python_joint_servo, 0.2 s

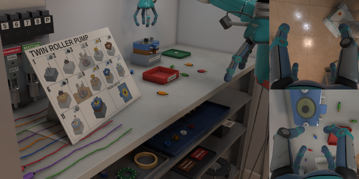R joints 93 86 -85 51 103 -100 -106, 459 -641 223, 0 0 -100, -1 100 0, 60, tips 0 -37 123, 36 0 123, 0 36 123, -36 0 123. L joints 88 69 -50 105 -72 112 -30, 418 280 266, 0 0 -100, 0 -100 0, 126, tips 0 73 123, 73 0 123, 0 -73 123, -73 0 123. Torso joints 408. Base. Camera 809 845 484, -18 -91 -37, -98 19 1
right.servo_j([1.624, 1.492, -1.480, 0.883, 1.798, -1.746, -1.843])
right.gripper.move(0.060)
right.move_thumb(0.000, -0.037, 0.123)
right.move_index(0.036, 0.000, 0.123)
right.move_middle(0.000, 0.036, 0.123)
right.move_ring(-0.036, 0.000, 0.123)
left.servo_j([1.531, 1.205, -0.866, 1.826, -1.253, 1.952, -0.520])
left.gripper.move(0.126)
left.move_thumb(0.000, 0.073, 0.123)
left.move_index(0.073, 0.000, 0.123)
left.move_middle(0.000, -0.073, 0.123)
left.move_ring(-0.073, 0.000, 0.123)
torso.move(0.408)
base.move(0.000, 0.000, 0.000)

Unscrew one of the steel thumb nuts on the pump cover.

right.servo_j([1.599, 1.434, -1.477, 0.667, 1.767, -1.753, -2.008])
right.move_thumb(0.000, -0.037, 0.122)
right.move_index(0.037, 0.000, 0.123)
right.move_middle(0.000, 0.037, 0.123)
right.move_ring(-0.037, 0.000, 0.123)
